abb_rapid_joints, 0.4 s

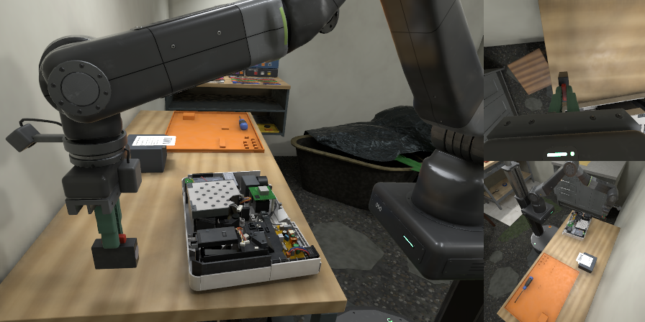R joints -21 60 47 0 73 18, 718 180 105, 0 0 -100, 5 -100 0, 8. Torso joints 490. Camera 566 523 379, -7 -91 -41, -100 6 5
MoveAbsJ [-20.8,59.7,46.9,0.1,73.4,17.8], vmax, fine, tool0;
g_MoveTo 7.9;
Set_torso [489.6];

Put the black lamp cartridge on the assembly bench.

MoveAbsJ [-20.7,62.4,48.7,0.1,68.8,17.7], vmax, fine, tool0;
g_MoveTo 0.0;
